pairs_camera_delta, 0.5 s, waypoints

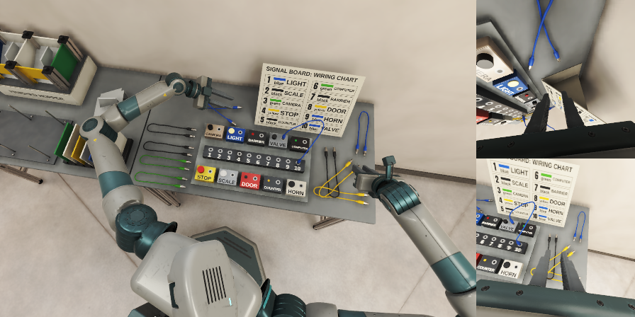R 428 37 933, 5 -26 97, 100 8 -3, 24. L -36 -248 1179, 79 16 59, 15 -99 7, 28. Base. Camera 1157, 0 -35 -94

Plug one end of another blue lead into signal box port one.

R: position x=+0 y=+0 z=+0 | L: position x=-45 y=-20 z=+92 rotation rx=-16.7 ry=-0.8 rz=-12.4 | base forward=+0 left=+0 turn_left=+0.0
